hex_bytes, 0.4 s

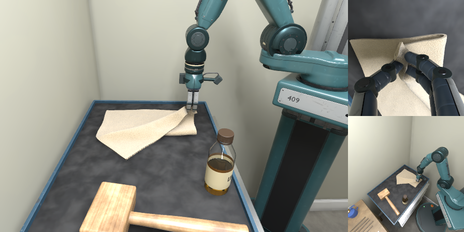R 72 354 684, 1 100 0, 1 0 -100, 1, tips 0 -11 123, 10 5 124, -10 4 124. Camera 1316, 2 50 87, 100 -4 0

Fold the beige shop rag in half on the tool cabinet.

7DE71B8477F77E778DFFF800800800800800800800800800
